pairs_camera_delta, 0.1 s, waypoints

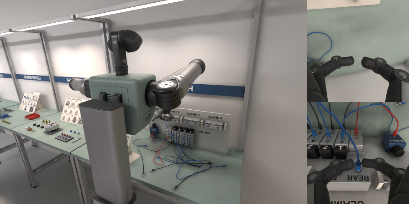R 102 149 1322, 15 84 52, -93 -6 36, 11, tips 0 -15 129, 23 103 129, 0 14 130, -23 101 131. L -310 157 1504, 10 93 35, -66 -20 72, 11, tips 0 15 129, 23 -103 129, 0 -14 130, -23 -103 129. Base. Camera 793, -5 -95 -31

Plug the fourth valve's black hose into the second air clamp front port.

R: position x=+1 y=-4 z=-11 rotation rx=+0.2 ry=+0.1 rz=+0.1 grip=-1 thumb thumb_x=+0 thumb_y=+0 thumb_z=+0 index index_x=+0 index_y=+0 index_z=+0 middle middle_x=+0 middle_y=+0 middle_z=+0 ring ring_x=+0 ring_y=+2 ring_z=-1 | L: position x=+0 y=+0 z=-1 rotation rx=-0.1 ry=+0.0 rz=-0.3 grip=-1 thumb thumb_x=+0 thumb_y=+0 thumb_z=+0 index index_x=+0 index_y=+0 index_z=+0 middle middle_x=+0 middle_y=+0 middle_z=+0 ring ring_x=+0 ring_y=+0 ring_z=+0 | base forward=+0 left=+0 turn_left=+0.0
